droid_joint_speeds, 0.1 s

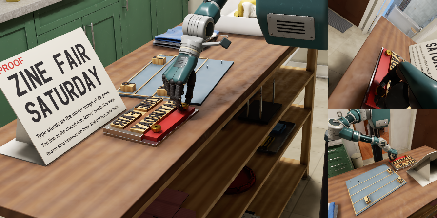R joints 82 45 -118 122 62 -28 4, 359 -4 38, 0 1 -100, 14 99 1, 10, tips 15 28 124, 15 62 125, 7 44 67, -10 40 59, -21 40 54. Torso joints 781. Base. Camera -291 1236 664, 45 -79 -41, -88 -48 -5

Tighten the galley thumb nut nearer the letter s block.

[-0.51, 0.15, 0.47, 0.20, -0.90, -0.47, 1.11, 1.00, 0.000, 0.000, 0.000, 0.000, 0.000, 0.000, 0.000, 0.000, 0.000, 0.000, 0.000, 0.000, -0.003, 0.008, -0.012, 0.000, 0.000, 0.000, 0.00]
